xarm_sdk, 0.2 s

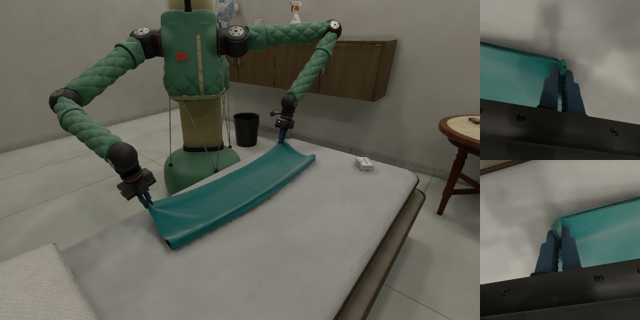R 843 -106 65, -17 16 -97, -66 71 23, 7. L 298 474 64, 15 -19 -97, -64 73 -24, 7. Camera 1639 200 614, -90 3 -44, 4 100 -2
right.set_servo_cartesian([842.9, -106.2, 65.3, 166.5, -1.0, -136.6])
right.set_gripper_position(53)
left.set_servo_cartesian([298.2, 474.0, 64.4, -166.1, -0.6, -138.9])
left.set_gripper_position(53)

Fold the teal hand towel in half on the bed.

right.set_servo_cartesian([833.9, -113.4, 49.5, 166.5, -0.7, -136.7])
right.set_gripper_position(44)
left.set_servo_cartesian([289.0, 466.3, 51.0, -166.2, 0.1, -138.6])
left.set_gripper_position(37)
